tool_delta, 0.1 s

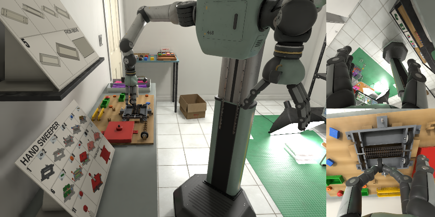R -189 481 1231, 0 100 0, 4 0 -100, 7, tips 0 -14 145, 23 87 141, 0 11 146, -23 88 140. L 296 242 516, 0 100 0, -72 0 69, 126, tips 0 76 145, 23 -74 147, 0 -74 147, -23 -74 147. Base. Camera 1400, 0 41 91, 100 0 0

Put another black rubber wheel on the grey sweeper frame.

R486454499500500500493t500507497i500501500m500488495r500500500 L500500500 B500500500
